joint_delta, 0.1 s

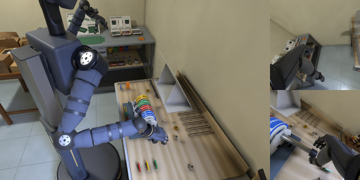R joints -54 13 48 124 46 -50 11, 199 -504 92, 10 12 -99, 79 -61 0, 46, tips 15 17 124, 21 78 125, 4 77 125, -13 77 121, -27 80 109. L joints 52 39 -13 115 46 -115 27, 528 295 421, 0 0 -100, -100 0 0, 96, tips 15 12 123, 21 -106 124, 4 -106 125, -13 -107 122, -28 -104 102. Torso joints 788. Base. Camera -305 -808 891, 58 53 -62, 67 -75 -1

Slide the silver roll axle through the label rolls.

R496497499497503507494499t500499500i500500500m500499500r500500500 B500500500
